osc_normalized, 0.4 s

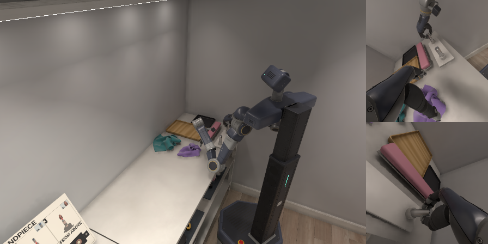R 508 -130 86, 17 -33 -93, 91 41 2, 14, tips 15 31 124, 24 59 125, 6 61 125, -10 43 56, -22 42 51. L 405 224 124, 0 0 -100, -57 82 0, 96, tips 15 12 123, 21 -106 124, 4 -106 125, -13 -107 122, -28 -104 102. Base. Camera -753 1221 1179, 71 -49 -51, -56 -83 2

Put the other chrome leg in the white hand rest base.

[-0.006, -0.004, -0.053, 0.000, 0.000, 0.000, 1.00, 0.000, 0.000, 0.000, 0.000, 0.000, 0.000, 0.000, 0.000, 0.000, 0.000, 0.000, 0.000, 0.000, 0.000, 0.000, -0.002, 0.002, 0.000, 0.000, 0.000, 0.000, -1.00, 0.000, 0.000, 0.000, 0.000, 0.000, 0.000, 0.000, 0.000, 0.000, 0.000, 0.000, 0.000, 0.000, 0.000, 0.000, 0.000, 0.000, 0.000]
